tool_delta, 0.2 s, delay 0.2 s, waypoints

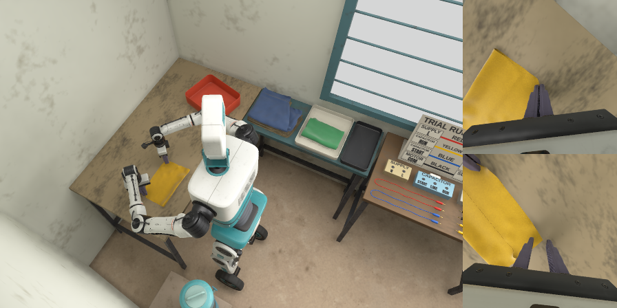R -463 1771 1051, 1 100 -3, -29 3 96, 34. L -566 1782 836, 3 100 1, -96 3 -29, 2. Base. Camera 2596, -4 85 52, 100 4 0

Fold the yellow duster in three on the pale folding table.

R503494504500500500504 L501499502500500500498 B499500500
